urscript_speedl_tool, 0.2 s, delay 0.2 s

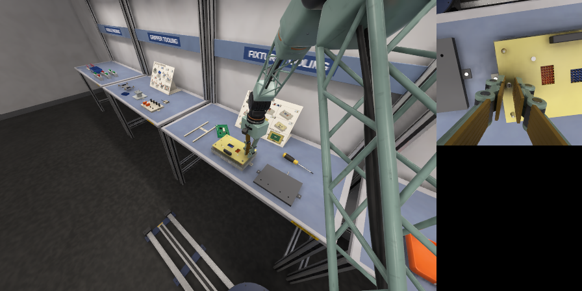R 187 642 624, 0 100 0, -55 0 84, 16. Camera 1590, 0 68 73, 100 0 0

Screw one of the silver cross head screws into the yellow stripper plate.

speedl(in_tool([0.000, 0.000, 0.000, 0.00, 0.00, -1.48]), a=5)
rq_move(231)
